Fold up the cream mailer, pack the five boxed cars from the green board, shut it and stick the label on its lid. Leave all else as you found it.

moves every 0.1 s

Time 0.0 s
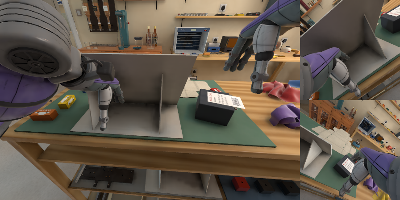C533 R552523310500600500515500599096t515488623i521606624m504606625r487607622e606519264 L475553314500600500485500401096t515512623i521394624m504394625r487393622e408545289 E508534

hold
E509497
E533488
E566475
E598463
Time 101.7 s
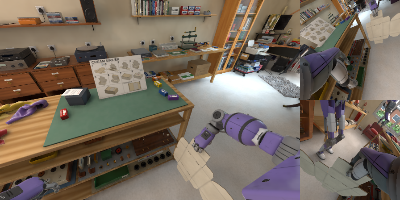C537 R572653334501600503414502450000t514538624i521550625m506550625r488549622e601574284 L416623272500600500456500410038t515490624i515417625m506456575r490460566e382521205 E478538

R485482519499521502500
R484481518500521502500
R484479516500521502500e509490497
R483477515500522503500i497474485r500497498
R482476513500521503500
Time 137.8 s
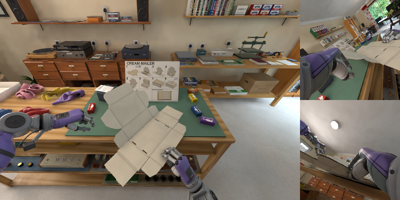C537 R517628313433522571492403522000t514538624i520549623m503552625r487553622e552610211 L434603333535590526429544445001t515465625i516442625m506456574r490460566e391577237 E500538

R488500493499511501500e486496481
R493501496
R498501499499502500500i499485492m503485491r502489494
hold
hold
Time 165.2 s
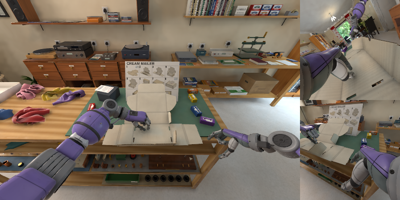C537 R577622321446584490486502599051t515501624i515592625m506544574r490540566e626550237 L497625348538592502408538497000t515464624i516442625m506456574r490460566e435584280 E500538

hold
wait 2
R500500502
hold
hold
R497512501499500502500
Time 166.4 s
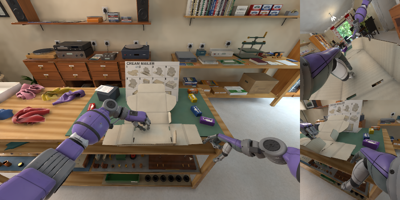C537 R574632321441580490486502599051t515501624i515592625m506544574r490540566e623559239 L497625348538592502408538497000t515464624i516442625m506456574r490460566e435584280 E500538

R483498501499500504500
R486494502500501504500
R489487503499500505500 Lt499519503
R489480505499499505500i504501500
R491474508499499504500
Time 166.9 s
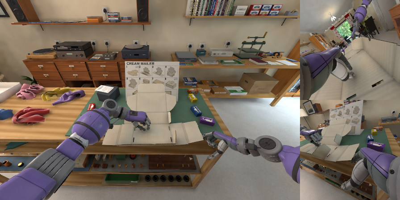C537 R567627322435575489487502599051t515501624i514591625m506544574r490540566e622559240 L496625348538593502408538497000t515464624i516442625m506456574r490460566e435584280 E500538

R490471510499500504500i502501500e503489506
R487469513500500503500
R483468514
R480471511500499497500
R478474508501500494500i500501500
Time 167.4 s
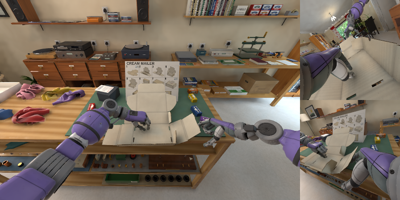C537 R559609328433573489486502599051t515501624i516592625m506544574r490540566e623554244 L497625347538593502408538497000t515464624i516442625m506456574r490460566e434584280 E500538

R477480504501500493500 Lt499518504
R476484501501499491500
R474487500501499488500
R477490501502500487500
R485495502502500491500 Lt499520502
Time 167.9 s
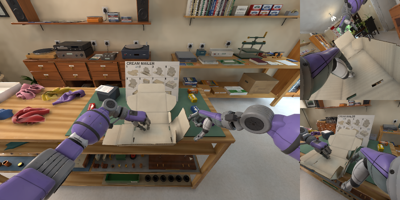C537 R547601328448585491486502599051t515501624i516592625m506544574r490540566e622553250 L496624348538593502408538497000t515463625i516442625m506456574r490460566e434584280 E500538

R495499502i499500500
hold
Lt499521502
hold
R505504501499500503500i501500500
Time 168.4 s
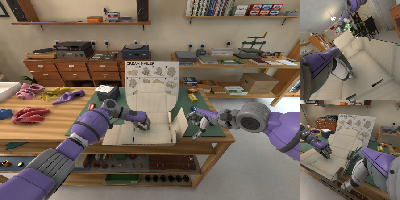C537 R546600329451587491486502599051t515501624i514592625m506544574r490540566e621553251 L496625347538593502408538497000t515464624i516442625m506456574r490460566e434584280 E500538

R519512500498500510500
R532519500497500516500e506502480
R538526501498501514500e502511481
R539534502499501508500
R536532503500500500500
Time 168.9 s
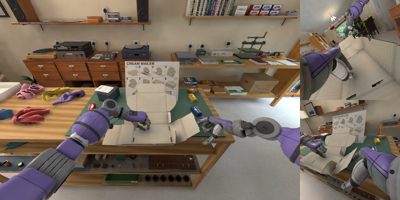C537 R561612329434574489486503599051t515501624i515592625m506544574r490540566e623556243 L497625348538592502408538497000t515464624i516442625m506456574r490460566e435584280 E500538

R532523504501499494500
R528501508504496488500
R524477511507492482500
R516463512511486481500
R505461511513480483500
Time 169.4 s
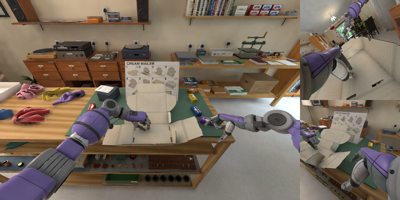C537 R576608333455589491474496596051t515501624i515592625m506544574r490540566e624553244 L497625348538592502408538497000t515464624i516442625m506456574r490460566e435584280 E500538

R500472508509484489500
R499487504504492495500
hold
hold
R478498508506486501500t501502500i500498500 Lt499519503
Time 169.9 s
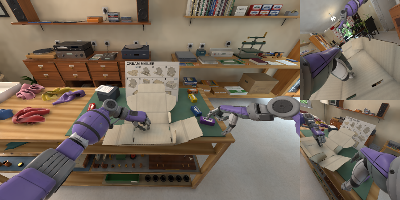C537 R577601335466594493459491591051t515501624i515592625m506544574r490540566e623552246 L497625348538592502408538497000t515464624i516442625m506456574r490460566e435584280 E500538

R457495515512472502500t501508500i500493500
R449494518515467503500t501513500i500488500e476525537
R448493518515466503500t500513500i500487500
R449493518515466502500t500511500i500488500
R448494517516466502500t500510500i500488500
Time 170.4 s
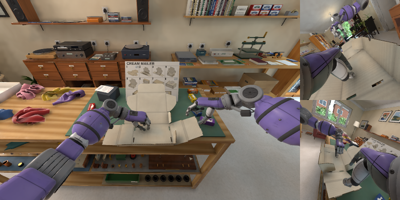C537 R551597343464593497417470547029t515516624i515577625m506544574r490540566e609564266 L497625348538593502408538497000t515464624i516442625m506456574r490460566e435584280 E500538

R446498517516468502500t500509500i500488500
R448505515513473501500t500508500i500488500
R452519508508482501500t500509500i501489500
R454534503504491500500t500510500i500495500e470513514
R461541500t500503499i500495499
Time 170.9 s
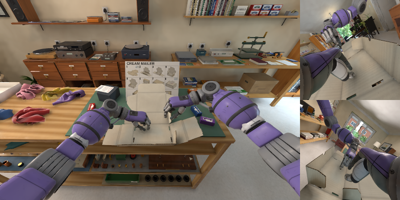C537 R523604349463593500407463502006t515530624i516560626m506544574r490540566e587570283 L497625347538592502408538497000t515464624i516442625m506456574r490460566e435584280 E500538

R465541499t501515495i503482493m500500498r500500498
R478533499t500502500i500499500m500500501r500500499
R492525500t501508498i501494498m500500499
R500521500t502521492i503482491m500500497r500500498
R501518500t499498502i499505502m500500501r500500501
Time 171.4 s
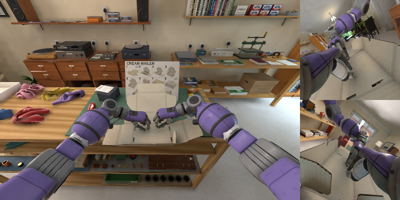C537 R513621348463593500407463502000t516540622i517550623m506544572r490540565e578577283 L497625347538593502408538497000t515464624i516442625m506456574r490460566e434584280 E500538

R501518500t500507498i500495498m500499500r500500499
R501517500t499495502i498508502m500500502r500500502 L498509499
R501510500m500500501 L498503499
R500507500t499492502 L498496499
Rt499490503 L498489500t500516503e492496500
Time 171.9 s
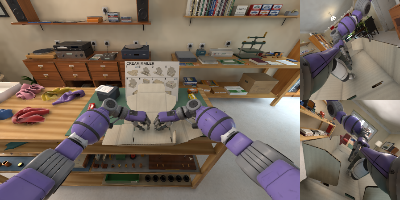C537 R514626348462593501407462502000t516543622i516558625m506544574r490540566e576578283 L496623347537593501407537497008t514472626i516442625m506456574r490460566e434584280 E500538

Rt499487504 L498485500t500509502
Rt498486504 L499488500t501494500
Rt498485504 Lt501486498
Rt498484504 Lt501486497
Rt497483504 Lt500491498
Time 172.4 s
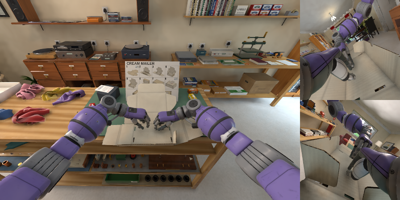C537 R513626348462593501407462502000t516542622i516558625m506544574r490540566e576578283 L496619347537593501407537497005t515469626i516442625m506456574r490460566e432583280 E500538

Rt497482504
Rt497481504
Rt496480504 L501501502
Rt496479504
Rt496478504
Rt496477504
Rt496476504
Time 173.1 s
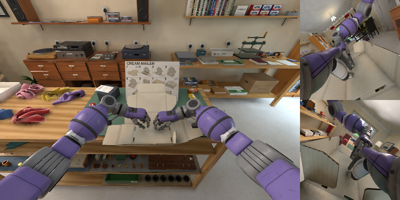C537 R513625348462593501408462502000t516539623i516558625m506544574r490540566e576578283 L496619347537593501407537497001t515466625i516442625m506456574r490460566e432583281 E500538

Rt496476504
Rt495475503 L488500496500496497500t500505499i499494500
Rt495475503 L466498487500489490500t500511499i499488500
Rt495474503 L451496481500484486500t500516500i499484501
Rt495473503 L447496480500483485500t500517500i500483500
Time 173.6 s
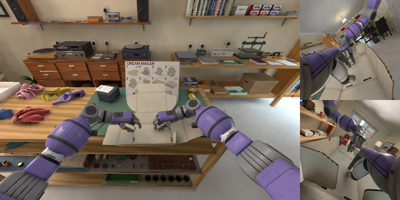C537 R513625348462592501408462502000t516538624i516558625m506544574r490540566e577578283 L481617341550586509416551481021t515478624i515428626m506456574r490460566e421589268 E500538

Rt495473503 L448496479500483484500
L449496478499483484500
Rt495473503 L461499471499486488500
L481502458500492493500e482504445
Rt494472503 L497503462500497497500
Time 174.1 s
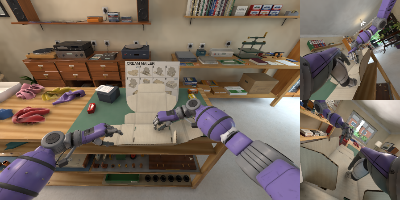C537 R513625348462592501408462502000t516537624i516558625m506544574r490540566e577578283 L463616324563575522434566464034t515487624i515420625m506456574r490460566e407594238 E500538

L501502482
Rt495472502
hold
Rt494471502
L510501500
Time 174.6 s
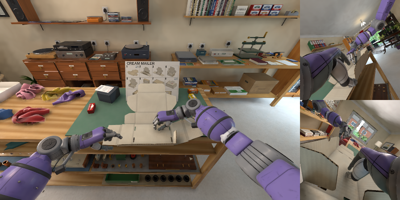C537 R513625348462592501408462502000t515536624i516558625m506544574r490540566e577578283 L463616321563574522435566463034t515487624i515420625m506456574r490460566e406594233 E500538

L527501498
L530498507500502500500
L518494524499507502500
L512493534499510503500
Rt495472503 L515495532499511503500
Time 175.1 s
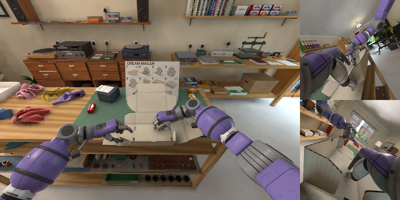C537 R513625348462592501408462502000t516536624i516558625m506544574r490540566e577578283 L475614330563576515429564470035t516488624i515420625m506456574r490460566e411595246 E500538

L522498524498511505500
L529499518497510506500
L534502511496509508500t499498500
L536506503496509511500
L534508496496508511500
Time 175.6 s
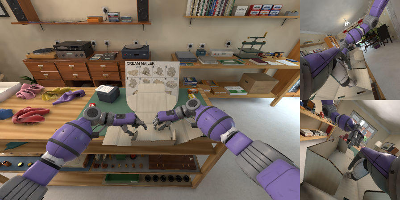C537 R513625348462592501408462502000t515536624i516558625m506544574r490540566e577578283 L491615335552585498416551481034t515487624i515420625m506456574r490460566e421591266 E500538

L529510491496507509500
L523510487497505507500
Rt494473502 L515510486t500498501
L502502495500499499500
L485487516501497496500e493493504
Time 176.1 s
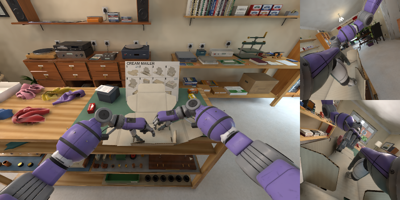C537 R513625348462592501408462502000t515537624i516558625m506544574r490540566e576578283 L498618331546589493412545484032t514485625i515420625m506456574r490460566e424591267 E500538

L480483522501497496500t501500500
L488490514
L498498504500500499500t501501499
hold
L501501501
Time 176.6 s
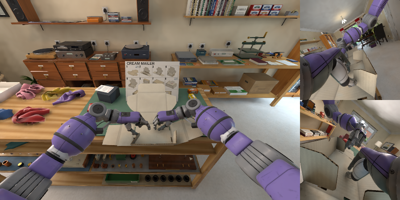C537 R513625348462592501408462502000t515537624i516558625m506544574r490540566e576578283 L493614336549587495414547483033t515486624i515420625m506456574r490460566e422588270 E500538

hold
L499501501
L480499504502496495500
L455496507506491489500
L448498512513490489500
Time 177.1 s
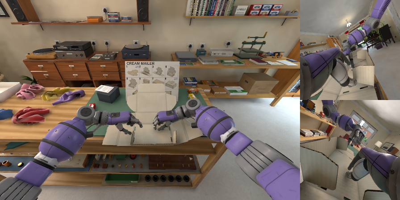C537 R513625348462592501408462502000t515537624i516558625m506544574r490540566e577578283 L481613338558582505421557479033t515486624i515420625m506456574r490460566e418590265 E500538

L456501518519492494500
L469504522524495499500
L476505524527497502500
L480507525528497504500
L482508526528497504500
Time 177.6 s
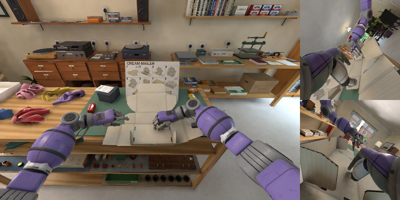C537 R513625348462592501408462502000t515536624i516558625m506544574r490540566e577578283 L465614351556569546422562502033t515486624i515420625m506456574r490460566e418592261 E500538

L490513533520498503500
L499518543512498502500
L514515537506499502500
L529509522
L528497502498500502500
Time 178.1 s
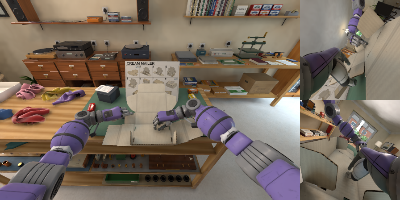C537 R513625348462592501408462502000t516536624i516558625m506544574r490540566e576578283 L471620367554561558420559512034t515487624i515420625m506456574r490460566e430588275 E500538

L515483483494500502500e485511478
Rt494473503 L511478474491500502500e476510473
L517483474489501501500
L524489480489502502500
Rt495474502 L529495487489502504500t501499501
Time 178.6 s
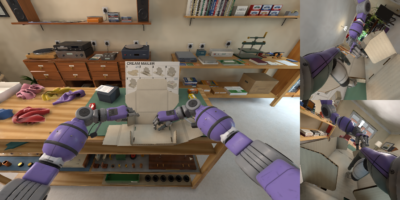C537 R513625348462592501408462502000t515536624i516558625m506544574r490540566e576578283 L481611355551573546417556502035t514488624i515420625m506456574r490460566e422592265 E500538

L533500495489502506500
L535505501489502508500
Rt495474503 L533510507490502509500t502498500
L527513511492502508500
L520513512495502505500
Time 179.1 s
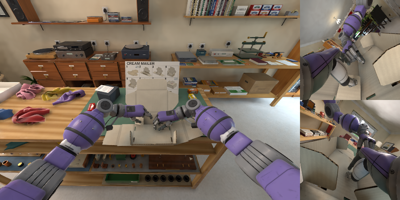C537 R513625348462592501408462502000t515536623i516558625m506544574r490540566e576578283 L497616356541586530410544497034t516487625i515420625m506456574r490460566e429588275 E500538

L512513511498501502500t501498500
L506509507
L503504503
hold
Lt499500499
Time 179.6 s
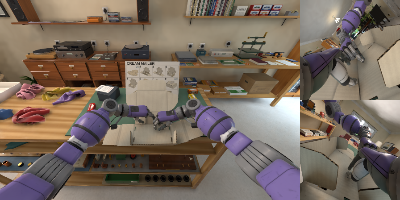C537 R513625348462592501408462502000t515536623i516558625m506544574r490540566e576578283 L499619358540587529410543497033t516486625i515420625m506456574r490460566e434587278 E500538

L500501501
Rt495475504 L488491499502499498500t499507499i500494500
L469477495506498494500t499514500i500488500
L453476494510498491500t499515500i500490500
L445489495512497489500t499508500
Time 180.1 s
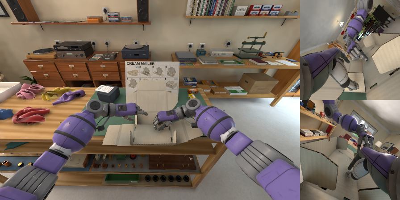C537 R513625348462592501408462502000t515537625i516558625m506544574r490540566e577578283 L484611356547579539414551499052t515499624i515409625m506456574r490460566e425589272 E500538

L444498492503492492500t500501500
L450501485487485498500e463498470
Rt494474502 L455500480476481503500
Rt494473502 L457500477472480505500
L460501477471479504500
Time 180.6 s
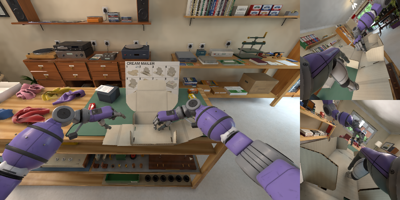C537 R513625348462592501408462502000t515537624i516558625m506544574r490540566e577578283 L458611345535590526420543458052t515499624i515408625m506456574r490460566e406586256 E500538

L460502478470478503500t500499500
L462505477471478500500
L468509476474476497500
L474513474476474493500
L480517473479472489500
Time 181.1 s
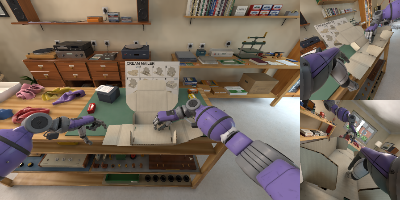C537 R513625348462592501408462502000t515537624i516558625m506544574r490540566e576578283 L439615330537593494454513412051t515498624i515408625m506456574r490460566e391575243 E500538

Rt495473501 L483519473482471488500
L485520473483471488500
L490515481488479490500
Rt495474503 L496506493495491495500
L500501500
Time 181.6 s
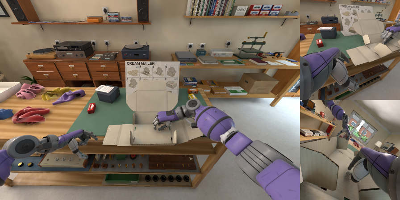C537 R513625348462592501408462502000t515536622i516558625m506544574r490540566e576578283 L435622319554584493489498401051t515498624i515408625m506456574r490460566e386570228 E500538

Rt495475504
hold
Rt495475504
L500501501
Rt495475503 L500509502499500499500
Rt495475503 L500519503499500497500
L501523503499500497500
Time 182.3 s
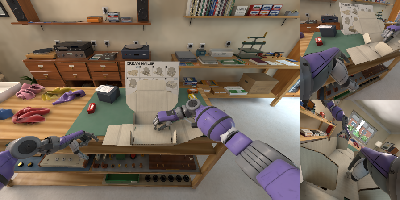C537 R513625348462592501408462502000t515536623i516558625m506544574r490540566e576578283 L434626320556582492489498401051t515498624i515408625m506456574r490460566e387573229 E500538

L503521502500500497500
L508514502500500497500
L514507501499500497500
L516500501499500496500
L516495501500500495500
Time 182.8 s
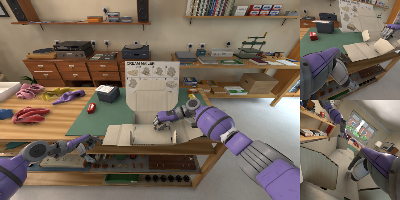C537 R513625348462592501408462502000t515537623i516558625m506544574r490540566e576578283 L440631320562578491488497401051t515498624i515408625m506456574r490460566e391579230 E500538

L511489503500500496500
L508483505499500496500
L510476508499501495500
Rt496476503 L513472510499501495500
L514470513i502498500
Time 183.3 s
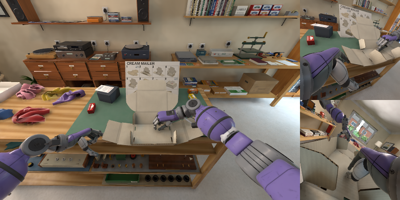C537 R513625348462592501408462502000t515536623i516558625m506544574r490540566e576578283 L445620323568573491489498401050t515498624i515409625m506456574r490460566e391578232 E500538

L516468514
L519470512500500501500
Rt496476504 L521474509500500504500
Rt496477504 L523477507501501507500i501499501
L524483503501501509500
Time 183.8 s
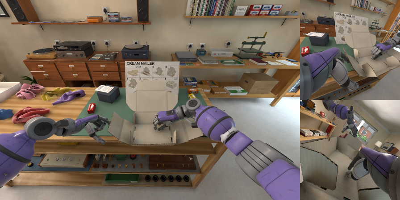C537 R513625348462592501408462502000t516537624i516558625m506544574r490540566e576578283 L455605328564576491488497401051t515498624i516408625m506456574r490460566e391576241 E500538

L525487501501501511500
Rt495475502 L525489501502501513500i500499500
L504501500501500503500
L474517498498500487500i499500499
L460528502498500483500
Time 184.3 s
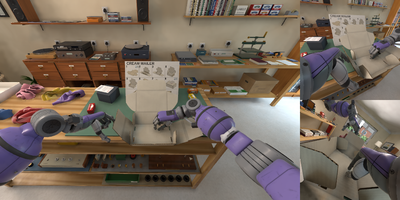C537 R513625348462592501408462502000t516538624i516558625m506544574r490540566e576578283 L458604327560580490488497401052t515498624i515407626m506456574r490460566e390575242 E500538

L460533509499499487500i500501500
Rt496475502 L469532511499499493500
L480526509499499497500
L488517506
L495506503500500500500
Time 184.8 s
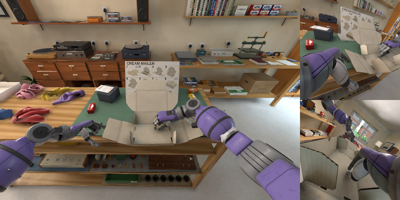C537 R513625348462592501408462502000t515537623i516558625m506544574r490540566e577578283 L444618331570570490489497401051t515498624i515408626m506456574r490460566e393579239 E500538

Rt495475503
L501501501
hold
hold
R503505500
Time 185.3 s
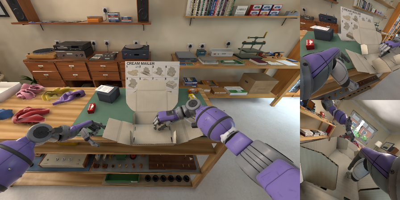C537 R513625348462592501408462502000t515536623i516558625m506544574r490540566e576578283 L444618331570571490489498401051t515498624i515408626m506456574r490460566e393579239 E500538

R502500500499502499500
R497498504499509497500
R490499508499517496500t497482502e512500494
R485501511499523494500t497488501e512500494
R482503512499525494500t496496500e506500497
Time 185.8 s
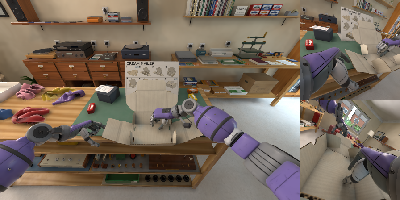C537 R508622352471595508409470528022t515514627i516558625m506544574r490540566e581578281 L444618331570571490489498401051t515498624i515408626m506456574r490460566e392579239 E500538

R482504515500520497500t495504500
R485505516500513499500t497511500
R489505516500507499500t499514499
R493505516t500515498
R496504514t501513498 L500500504
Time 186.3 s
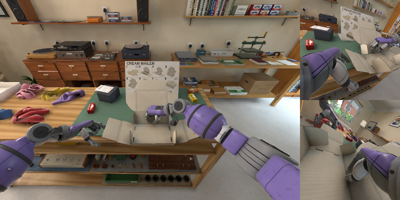C537 R502624360476596512414473543006t512529626i516558625m506544574r490540566e576577284 L444618331570571490489497401051t515498624i515408626m506456574r490460566e393579239 E500538

R498502511t501510498 L500500508
R499500511t502507499 L500501510
R499500512t501506499 L500500511
R500500512t501501500 L500501511
R500500511t501498500 L499501511
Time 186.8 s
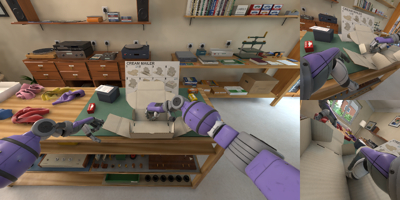C537 R502624366475596512414472543000t515538624i516558625m506544574r490540566e569575287 L444618337570571490488497401051t515498624i515408626m506456574r490460566e395580244 E500538

R500501510 L500500511
R499501508t500497500 L500500508
L499501504
R500502502 L500501502
Rt497499500
hold
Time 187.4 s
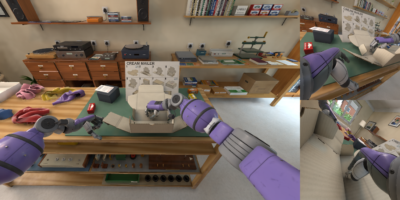C537 R502623369475596512414472543001t517535624i516558625m506544574r490540566e566574290 L444618340570571490489497401051t515498624i515408626m506456574r490460566e397581247 E500538

R501502499t496499500
R500501493500501500500
R498501487
R498500483
R499500484t501500500
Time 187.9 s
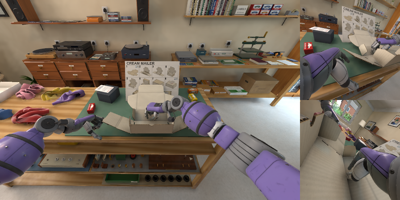C537 R501623364475596513415472544001t514535624i516558625m506544574r490540566e571576287 L444618340570571490489497401051t515498624i515408626m506456574r490460566e397581247 E500538

R500503485
R500504486e512502493
R500503489
R500502492
hold
